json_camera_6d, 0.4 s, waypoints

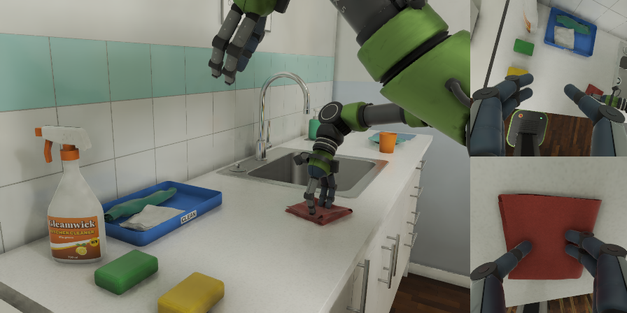R 223 132 997, 0 97 26, 65 -19 74, 47, tips 0 -33 145, 12 31 146, -12 31 146. L -3 -138 574, -33 77 55, 41 -41 82, 44, tips 0 31 145, 12 -30 147, -12 -30 147. Base. Camera 381, 1 -97 -24
{"right": {"position": [0.223, 0.132, 0.997], "rotation": [-0.760, -0.166, 0.628, 0.650, -0.194, 0.735], "gripper": 0.047, "thumb": [0.000, -0.033, 0.145], "index": [0.012, 0.031, 0.146], "middle": [-0.012, 0.031, 0.146]}, "left": {"position": [-0.003, -0.138, 0.574], "rotation": [-0.851, -0.492, 0.181, 0.410, -0.409, 0.815], "gripper": 0.044, "thumb": [0.000, 0.031, 0.145], "index": [0.012, -0.030, 0.147], "middle": [-0.012, -0.030, 0.147]}, "base": [0.000, 0.000, 0.000]}

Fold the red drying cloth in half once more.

{"right": {"position": [0.234, 0.136, 0.991], "rotation": [-0.979, -0.059, 0.197, 0.206, -0.244, 0.948], "gripper": 0.048, "thumb": [0.000, -0.033, 0.145], "index": [0.012, 0.031, 0.146], "middle": [-0.012, 0.033, 0.147]}, "left": {"position": [-0.003, -0.138, 0.574], "rotation": [-0.851, -0.492, 0.182, 0.410, -0.409, 0.815], "gripper": 0.045, "thumb": [0.000, 0.031, 0.145], "index": [0.012, -0.030, 0.147], "middle": [-0.012, -0.030, 0.146]}, "base": [0.000, 0.000, 0.000]}
